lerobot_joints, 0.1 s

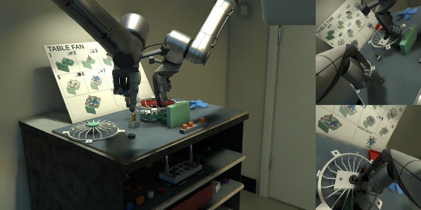R joints 81 29 -119 101 36 -67 138, 633 -64 66, 0 2 -100, 94 -35 -1, 14, tips 15 29 134, 18 69 136, 7 49 68, -11 46 60. L joints 78 55 -125 125 2 -51 114, 520 145 112, 0 0 -100, -94 35 0, 17, tips 15 -27 134, 16 -74 136, 7 -47 80, -11 -43 71. Torso joints 834. Camera -245 675 346, 75 -62 -25, -64 -77 -2
{"right_j1.pos": 81.4, "right_j2.pos": 29.3, "right_j3.pos": -119.2, "right_j4.pos": 100.5, "right_j5.pos": 36.2, "right_j6.pos": -66.7, "right_j7.pos": 137.8, "right_grip.pos": 13, "right_thumb_x.pos": 15.1, "right_thumb_y.pos": 29.2, "right_thumb_z.pos": 133.9, "right_index_x.pos": 17.6, "right_index_y.pos": 69.5, "right_index_z.pos": 135.8, "right_middle_x.pos": 7.2, "right_middle_y.pos": 48.6, "right_middle_z.pos": 67.5, "right_ring_x.pos": -11.4, "right_ring_y.pos": 45.9, "right_ring_z.pos": 60.3, "left_j1.pos": 78.4, "left_j2.pos": 55.3, "left_j3.pos": -124.8, "left_j4.pos": 124.7, "left_j5.pos": 1.8, "left_j6.pos": -51.0, "left_j7.pos": 114.0, "left_grip.pos": 17, "left_thumb_x.pos": 14.7, "left_thumb_y.pos": -27.1, "left_thumb_z.pos": 134.0, "left_index_x.pos": 16.4, "left_index_y.pos": -74.3, "left_index_z.pos": 135.6, "left_middle_x.pos": 7.1, "left_middle_y.pos": -46.6, "left_middle_z.pos": 79.7, "left_ring_x.pos": -10.7, "left_ring_y.pos": -43.5, "left_ring_z.pos": 70.8, "t1.pos": 834.3}

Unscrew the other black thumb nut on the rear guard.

{"right_j1.pos": 79.8, "right_j2.pos": 22.7, "right_j3.pos": -112.1, "right_j4.pos": 93.7, "right_j5.pos": 54.5, "right_j6.pos": -82.3, "right_j7.pos": 151.7, "right_grip.pos": 14, "right_thumb_x.pos": 15.3, "right_thumb_y.pos": 29.3, "right_thumb_z.pos": 133.9, "right_index_x.pos": 17.5, "right_index_y.pos": 69.0, "right_index_z.pos": 135.8, "right_middle_x.pos": 7.2, "right_middle_y.pos": 48.3, "right_middle_z.pos": 67.3, "right_ring_x.pos": -11.5, "right_ring_y.pos": 45.9, "right_ring_z.pos": 60.1, "left_j1.pos": 78.6, "left_j2.pos": 55.4, "left_j3.pos": -124.8, "left_j4.pos": 124.9, "left_j5.pos": 2.0, "left_j6.pos": -51.0, "left_j7.pos": 114.0, "left_grip.pos": 17, "left_thumb_x.pos": 14.1, "left_thumb_y.pos": -27.3, "left_thumb_z.pos": 133.9, "left_index_x.pos": 16.2, "left_index_y.pos": -74.1, "left_index_z.pos": 135.5, "left_middle_x.pos": 7.0, "left_middle_y.pos": -46.7, "left_middle_z.pos": 80.0, "left_ring_x.pos": -10.7, "left_ring_y.pos": -44.1, "left_ring_z.pos": 70.4, "t1.pos": 832.6}
